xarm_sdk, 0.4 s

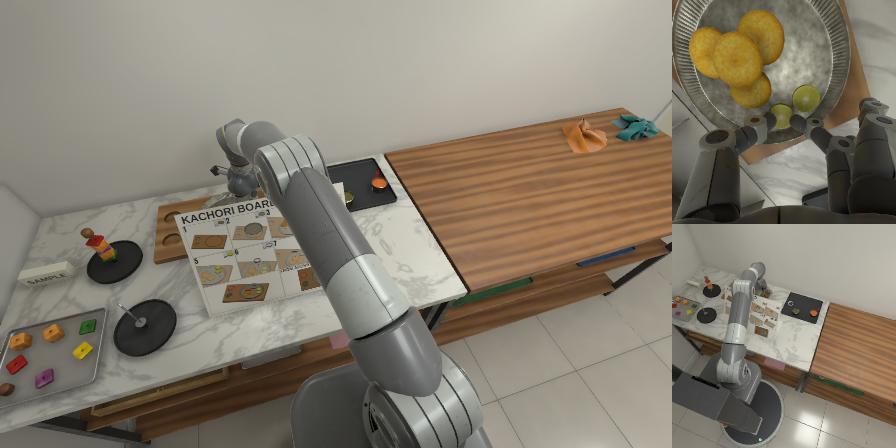R 777 215 54, 5 8 -100, 85 -53 0, 17, tips 0 -22 175, 30 105 172, 0 18 176, -30 102 173. Base. Camera 14 136 828, 61 -18 -77, -28 -96 0
arm.set_servo_cartesian([777.0, 214.8, 54.2, -179.8, -5.6, 58.1])
arm.set_gripper_position(92)
arm.move_thumb(0.0, -22.3, 174.7)
arm.move_index(30.3, 104.9, 172.2)
arm.move_middle(0.0, 17.5, 176.3)
arm.move_ring(-30.3, 102.3, 173.4)
base.move(0.0, 0.0, 0.0)

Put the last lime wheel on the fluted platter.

arm.set_servo_cartesian([776.7, 214.3, 48.3, -179.9, -5.7, 58.1])
arm.set_gripper_position(9)
arm.move_thumb(0.0, -18.8, 173.6)
arm.move_index(30.3, 104.8, 172.3)
arm.move_middle(0.0, 11.8, 174.2)
arm.move_ring(-30.3, 101.9, 173.6)
base.move(-0.1, 0.0, 0.0)
